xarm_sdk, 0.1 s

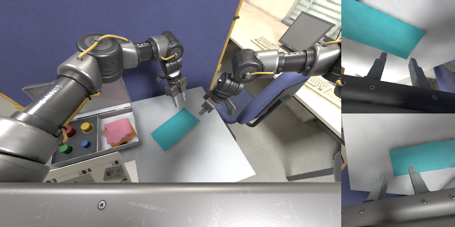R 497 -170 146, 14 22 -97, -74 67 4, 44. L 549 -50 147, -21 -23 -95, 78 -63 -2, 47. Base. Head 0 56. Camera 121 0 675, 56 0 -83, 0 -100 0
right.set_servo_cartesian([496.6, -170.5, 145.9, 177.4, 14.7, -132.8])
right.set_gripper_position(339)
left.set_servo_cartesian([549.2, -49.7, 146.6, -178.8, 18.1, 51.2])
left.set_gripper_position(360)
base.move(0.0, 0.0, 0.0)
head.move(-0.1, 56.2)

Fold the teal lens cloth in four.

right.set_servo_cartesian([496.8, -166.2, 148.3, 176.5, 14.8, -137.8])
right.set_gripper_position(350)
left.set_servo_cartesian([561.5, -55.9, 148.7, -176.8, 19.4, 57.6])
base.move(-0.1, 0.0, 0.0)
